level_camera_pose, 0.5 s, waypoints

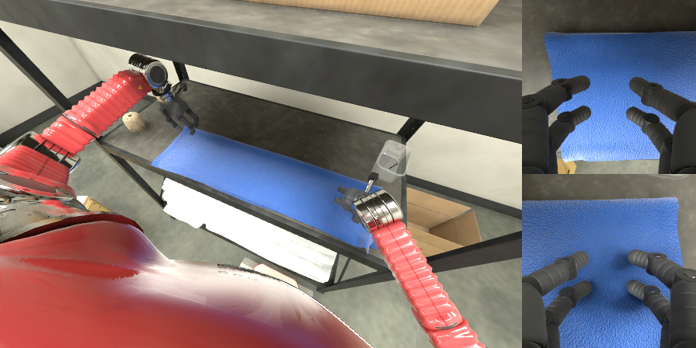R 309 546 285, 29 80 53, 90 -4 -43, 39, tips 18 -28 147, 18 27 146, -18 27 146, -18 -28 147. L -289 472 567, 9 98 19, 91 0 -42, 39, tips 18 28 147, 18 -27 147, -18 -28 146, -18 28 146. Head 25 54. Camera 1435, 0 81 58, 100 0 0
R577636321529580553590496457039t500500500i500500500m500500500r500500500 L428618392509598519591500458039t500500500i500500500m500500500r500500500 E500500

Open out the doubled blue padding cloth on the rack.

R572629322530580552590495457039r500499500 L443619388518597513590488459039t500499500m500499500
